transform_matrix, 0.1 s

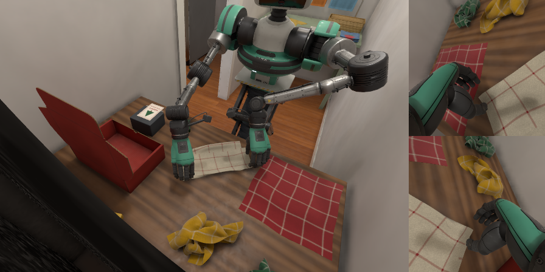R 668 -50 65, -5 -6 -100, 72 69 -8, 45, tips 15 17 124, 21 77 125, 4 77 125, -12 78 122, -28 80 109. L 491 131 65, -6 -6 -100, -77 -63 8, 45, tips 15 -17 124, 21 -77 125, 4 -77 125, -12 -78 122, -28 -79 109. Base. Camera 1042 219 694, -63 -34 -70, -51 86 4
right matrix: -0.693 0.719 -0.053 0.668 0.720 0.691 -0.061 -0.050 -0.007 -0.080 -0.997 0.065; gripper: 0.045; thumb: 0.015 0.017 0.124; index: 0.021 0.077 0.125; middle: 0.004 0.077 0.125; ring: -0.012 0.078 0.122; little: -0.028 0.080 0.109
left matrix: 0.631 -0.773 -0.057 0.491 -0.775 -0.628 -0.064 0.131 0.014 0.084 -0.996 0.065; gripper: 0.045; thumb: 0.015 -0.017 0.124; index: 0.021 -0.077 0.125; middle: 0.004 -0.077 0.125; ring: -0.012 -0.078 0.122; little: -0.028 -0.079 0.109
base: 0.000 0.000 0.000

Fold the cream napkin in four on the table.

right matrix: -0.607 0.793 -0.049 0.639 0.795 0.605 -0.047 -0.065 -0.008 -0.067 -0.998 0.083; index: 0.021 0.077 0.126; little: -0.027 0.079 0.109
left matrix: 0.540 -0.841 -0.049 0.490 -0.842 -0.538 -0.049 0.126 0.014 0.068 -0.998 0.084; gripper: 0.044; index: 0.021 -0.076 0.125; middle: 0.005 -0.077 0.125; ring: -0.013 -0.078 0.122; little: -0.027 -0.079 0.109
